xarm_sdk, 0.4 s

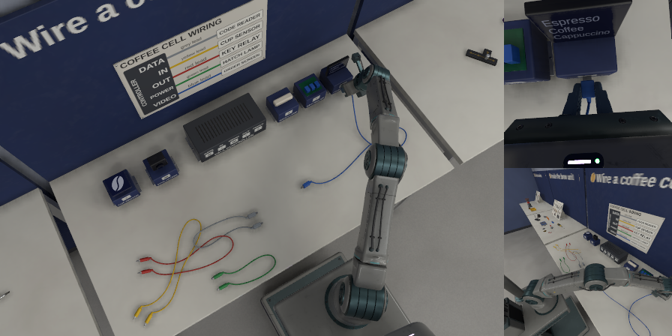R 702 -409 49, 43 0 -90, 0 -100 0, 20. Base. Camera 120 313 1441, 32 -17 -93, -49 -87 -1
arm.set_servo_cartesian([701.9, -409.3, 49.5, 179.8, -25.5, 0.2])
arm.set_gripper_position(154)
base.move(0.0, 0.0, 0.0)

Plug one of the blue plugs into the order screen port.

arm.set_servo_cartesian([715.3, -408.4, 49.9, 180.0, -27.3, 0.2])
arm.set_gripper_position(85)
base.move(-0.1, 0.0, 0.0)
